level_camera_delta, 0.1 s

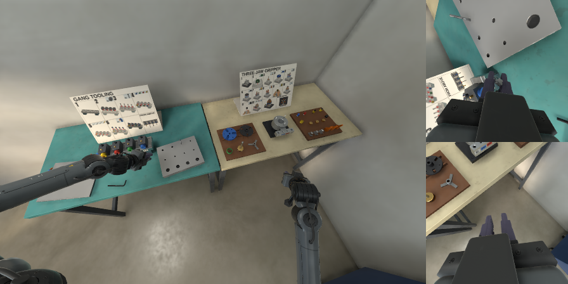R 380 691 216, 26 79 56, 95 -11 -29, 20. L -359 725 333, 16 82 56, -34 57 -74, 15. Base. Head 15 60. Camera 1675, 0 86 51, 100 0 0

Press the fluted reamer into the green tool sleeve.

R500500500 L483502487513514522485 B500500500
